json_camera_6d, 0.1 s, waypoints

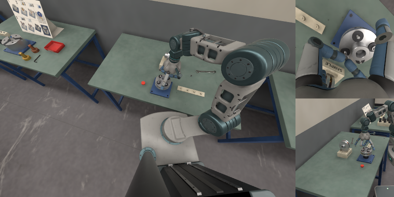R 147 -150 694, 0 42 91, -87 -45 21, 5, tips 0 -11 127, 104 0 153, 0 12 127, -104 0 153. Base. Camera 685, 0 -42 -91
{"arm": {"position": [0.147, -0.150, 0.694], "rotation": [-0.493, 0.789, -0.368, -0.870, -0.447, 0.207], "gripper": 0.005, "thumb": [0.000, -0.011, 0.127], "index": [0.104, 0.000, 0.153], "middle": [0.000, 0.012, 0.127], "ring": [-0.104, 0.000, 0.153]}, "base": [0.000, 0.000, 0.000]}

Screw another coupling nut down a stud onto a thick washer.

{"arm": {"position": [0.147, -0.147, 0.701], "rotation": [-0.492, 0.789, -0.367, -0.870, -0.447, 0.206], "gripper": 0.000, "thumb": [0.000, -0.010, 0.126], "index": [0.107, 0.000, 0.151], "middle": [0.000, 0.010, 0.125], "ring": [-0.107, 0.000, 0.151]}, "base": [0.000, 0.000, 0.000]}
